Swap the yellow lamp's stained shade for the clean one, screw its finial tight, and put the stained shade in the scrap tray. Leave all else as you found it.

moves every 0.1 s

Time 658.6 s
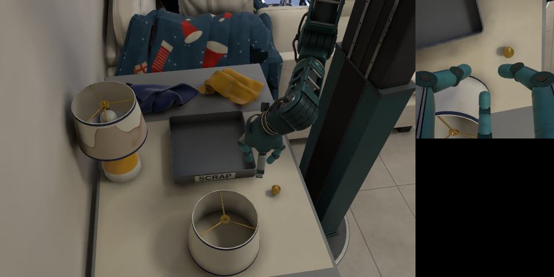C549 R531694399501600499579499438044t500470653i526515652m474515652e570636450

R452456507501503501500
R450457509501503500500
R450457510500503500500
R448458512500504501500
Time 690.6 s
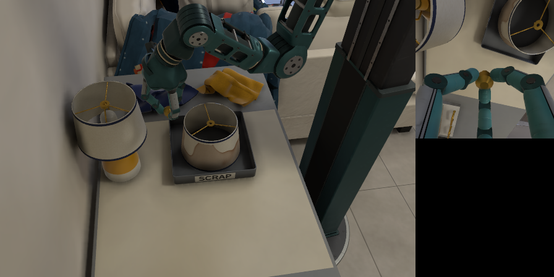C549 R473655411500600500600500491020t500482652i515509652m484509652e542633431

R440472517500496501500i485492492m518492490
R437482518500497501500i485492492m518492490
R438495516500498501500i485492492m518492490
R442504512t500514493i485492492m519492490
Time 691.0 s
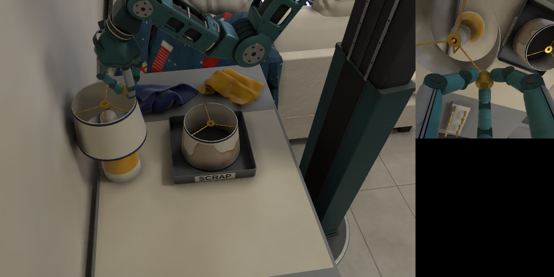C549 R447647418501600500600499496020t500482652i515509652m484509652e520623431

R455508508i485493492m519492490
R470507505500500501500i485493492m519492490
R486504502i485493492m519493490
Ri485493492m519493490
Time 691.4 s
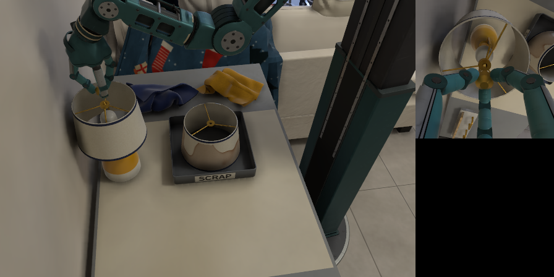C549 R433650421501600500600499497020t500482652i515509652m484509652e511616432

Ri485493492m519493490
Ri485493492m519493490
Ri485493492m519493490
Ri485493492m519493490
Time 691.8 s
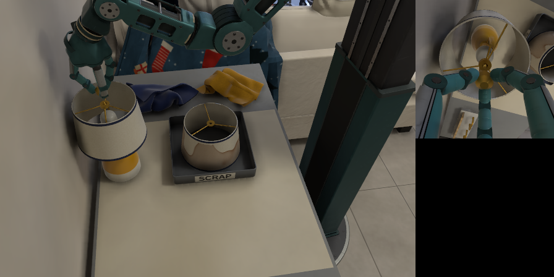C549 R434650421500600500600500497020t500482652i515509652m484509652e512616432

R500501499i485493492m519493490
R500501499i485493492m519493490
Ri485493492m519493490
Ri485493492m519493490
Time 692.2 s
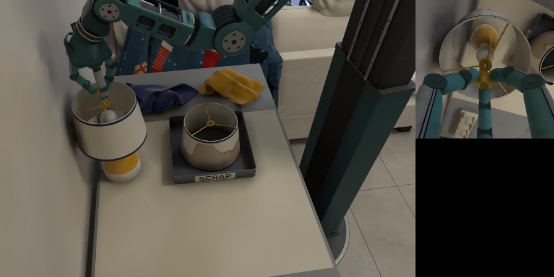C549 R434650421500600500600500497020t500482652i515509652m484509652e512616431

Ri485493493m519494491
Ri485493493m519494491
R500501501i485493493m519494491
R500503502i485493492m520494490
R500504503i485493492m520494490
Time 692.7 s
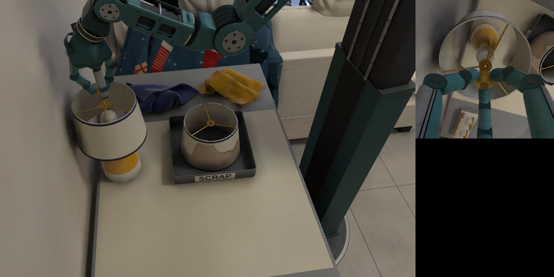C549 R434651421500600500600500497020t500482652i515509652m484509652e512617432

R500505504i485493492m520494490
R500505503i485493492m520494490
R500505502i485493492m520494490
R500504500i485493492m520494490
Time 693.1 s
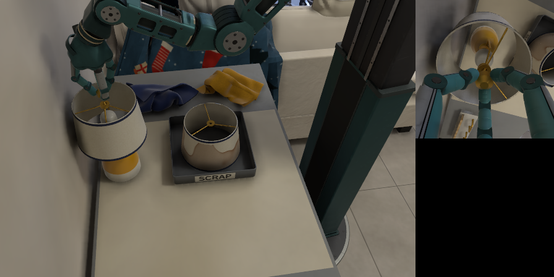C549 R433653422500600500600500497020t500482652i515509652m484509652e512617432

R501505500i485493492m520494490
R501505499i485493492m520494490
R500505500i485493492m520494490
R500504500i485493492m520494490
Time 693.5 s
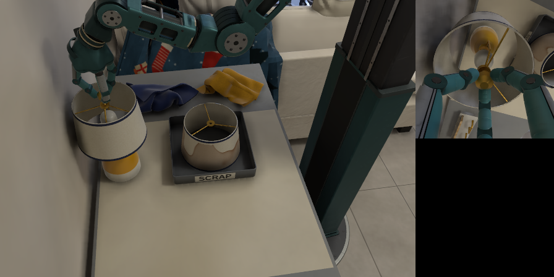C549 R434654422500600500600500497020t500482652i515509652m484509652e513618432

R500506501i485494492m520494490
R500507501i485494492m520494490
R500500500i485494493m520495490
Ri485494493m520495491
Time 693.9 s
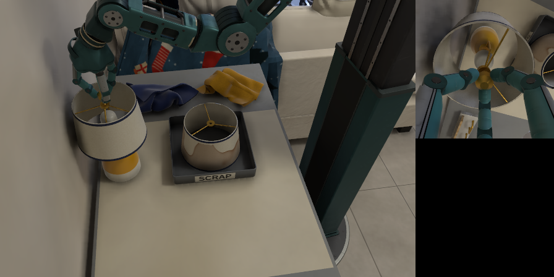C549 R434654422499600500600501497020t500482652i515509652m484509652e513618432

Ri484494493m520495491
Ri484493493m520495491
Ri484493493m520495491
Ri484493492m520495490
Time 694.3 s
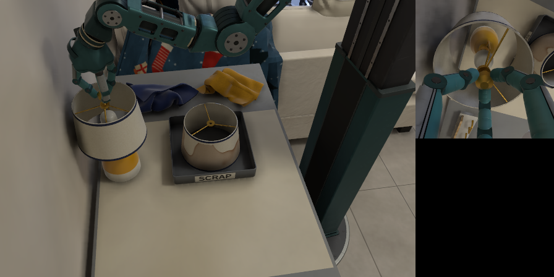C549 R434654422500600500600500497020t500482652i515509652m484509652e513618432

R500499500i484493492m520495491
R500495500i484493492m520495491
R500490500i484493492m520495491
R499488500i484493491m520495490
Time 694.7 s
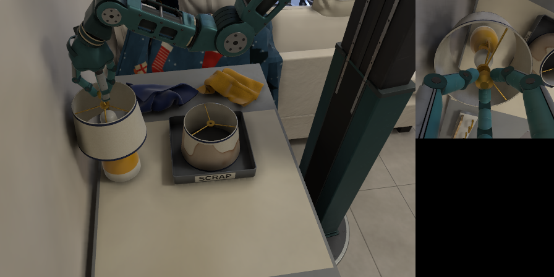C549 R434653422500600500600500497020t500482652i515509652m484509652e513617432

R499490500t501510496i488496495m515497494
Ri488496495m515497494
Ri488496495m515497494
Ri488496494m515497493
Ri488496494m515497493
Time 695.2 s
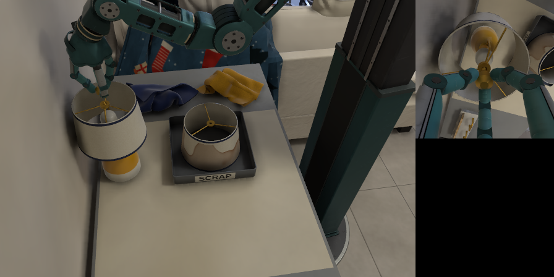C549 R433650422500600500600500497020t500481652i515509652m484509653e512617432

R501501500i488496494m515497493
R501503499i488496495m515497494
R501504498i488496495m515497494
R500505498i488496495m515497494
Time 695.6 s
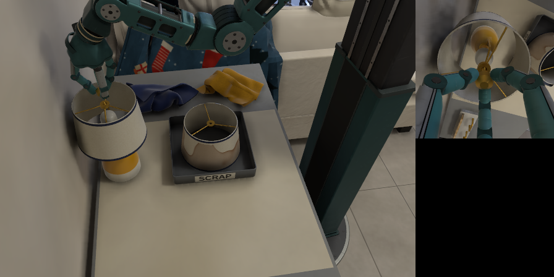C549 R434651422500600500600500497020t500481652i516509652m484509652e512617432

R500506499i488496495m515497494
R500506499i488496495m515497494
R501506500t501512495i486495494m517496493
R501505500t501513494i485494493m519496492
